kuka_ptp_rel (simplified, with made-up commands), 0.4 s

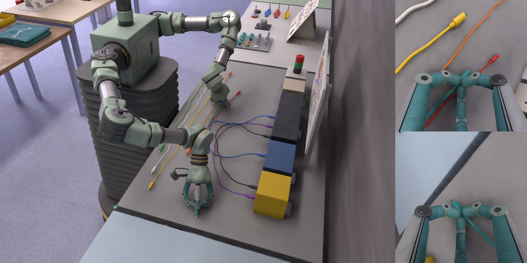R joints 89 59 -110 98 86 -104 -26, 513 -507 11, 16 -57 -81, -22 78 -59, 5, tips 0 -10 131, 10 5 133, -9 5 133. L joints 100 9 -127 111 121 -108 34, 424 161 11, 11 58 -81, 15 79 59, 5, tips 0 8 131, 11 -4 132, -10 -5 133. Torso joints 350. Base. Camera 733 -1167 896, -25 74 -62, 95 32 1

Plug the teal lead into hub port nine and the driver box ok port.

R: PTP_REL {A1 5.84, A2 4.49, A3 1.11, A4 9.38, A5 0.13, A6 -1.22, A7 -9.06}
R: GRIP(0.0)
R: SET_thumb({thumb_x 0.0, thumb_y 2.3, thumb_z -1.7})
R: SET_index({index_x -3.0, index_y -1.8, index_z -2.5})
R: SET_middle({middle_x 4.1, middle_y -2.1, middle_z -3.0})
L: PTP_REL {A1 6.02, A2 -0.44, A3 3.55, A4 6.71, A5 0.60, A6 -2.23, A7 -4.94}
L: GRIP(0.0)
L: SET_thumb({thumb_x 0.0, thumb_y -2.8, thumb_z -1.8})
L: SET_index({index_x -3.7, index_y 1.9, index_z -2.5})
L: SET_middle({middle_x 2.6, middle_y 1.3, middle_z -2.1})
SET_torso({t1 1.8})
SET_base({forward 0.3, left 0.0, turn_left 0.01})
